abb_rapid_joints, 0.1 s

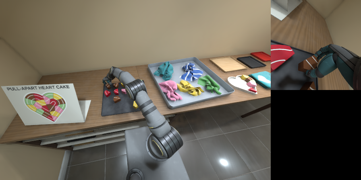R joints -23 62 -2 53 36 39 -58, 611 301 41, 0 0 -100, 54 84 0, 42, tips 13 10 104, 18 66 105, 3 64 105. Torso joints 561. Base. Head -10 52. Camera 14 146 677, 61 -11 -79, -17 -98 0
MoveAbsJ [-22.9,61.8,-1.8,52.6,35.7,39.0,-57.6], vmax, fine, tool0;
g_MoveTo 42.4;
Set_thumb [12.6,9.9,104.4];
Set_index [18.0,65.6,105.4];
Set_middle [3.4,64.3,105.3];
Set_torso [561.4];
Set_base [0.0,0.0,0.0];
Set_head [-10.1,51.9];

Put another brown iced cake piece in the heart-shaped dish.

MoveAbsJ [-23.6,59.1,-2.9,51.9,34.6,42.0,-55.1], vmax, fine, tool0;
g_MoveTo 27.9;
Set_thumb [12.6,15.3,103.5];
Set_index [17.9,62.0,105.1];
Set_middle [3.4,62.3,104.8];
Set_base [0.0,0.2,0.0];
